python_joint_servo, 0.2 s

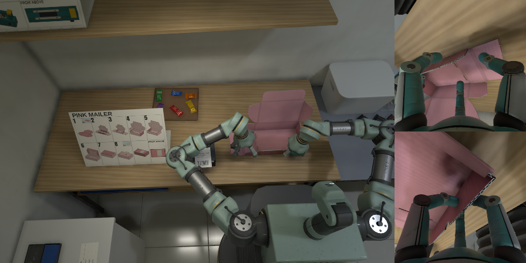R joints 98 31 -96 118 -116 94 58, 424 -83 27, 3 10 -99, -100 -1 -3, 0, tips 0 -11 131, 6 3 132, -5 2 132. L joints 79 42 -64 117 -122 114 127, 434 126 76, 0 -30 -95, -1 95 -30, 78, tips 0 47 146, 41 -23 147, -41 -24 147. Torso joints 242. Base. Camera -113 335 1192, 50 2 -86, -2 -100 -4
right.servo_j([1.703, 0.547, -1.684, 2.067, -2.018, 1.645, 1.004])
right.gripper.move(0.000)
right.move_thumb(0.000, -0.011, 0.131)
right.move_index(0.006, 0.003, 0.132)
right.move_middle(-0.005, 0.002, 0.132)
left.servo_j([1.386, 0.727, -1.120, 2.042, -2.122, 1.989, 2.223])
left.gripper.move(0.078)
left.move_thumb(0.000, 0.047, 0.146)
left.move_index(0.041, -0.023, 0.147)
left.move_middle(-0.041, -0.024, 0.147)
torso.move(0.242)
base.move(0.000, 0.000, 0.000)

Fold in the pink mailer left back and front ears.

right.servo_j([1.680, 0.545, -1.697, 2.062, -2.037, 1.630, 1.008])
right.gripper.move(0.016)
right.move_thumb(0.000, 0.006, 0.117)
right.move_index(-0.018, -0.010, 0.106)
right.move_middle(0.019, -0.011, 0.106)
left.servo_j([1.324, 0.738, -1.147, 2.002, -2.158, 1.931, 2.191])
